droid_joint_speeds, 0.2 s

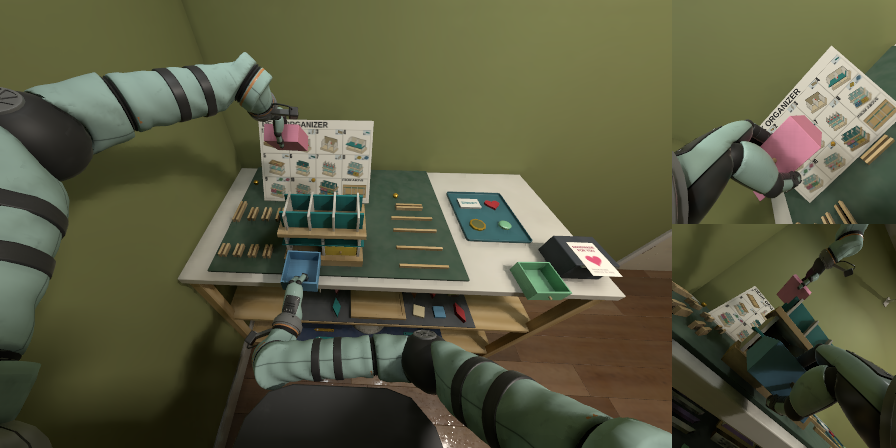R joints 43 -7 -85 75 91 128 -126, 406 111 853, 69 -11 -71, 70 -13 70, 9, tips 13 27 104, 17 48 104, 3 49 104. L joints 104 48 -92 67 -119 64 -148, 687 170 1123, 9 1 -100, -100 0 -9, 10, tips 12 -27 104, 18 -49 105, 3 -51 103. Torso joints 287. Base. Camera 119 4 1414, 68 3 -73, 4 -100 0

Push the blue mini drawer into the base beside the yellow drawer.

[0.02, -0.01, 0.01, -0.05, 0.04, -0.04, 0.00, 1.00, 0.000, 0.000, 0.000, 0.000, 0.000, 0.000, 0.000, 0.000, 0.000, 0.00, 0.00, 0.00, 0.00, 0.00, 0.00, 0.00, 1.00, 0.000, 0.000, 0.000, 0.000, 0.000, 0.000, 0.000, 0.000, 0.000, 0.000, 0.000, 0.000, 0.00]
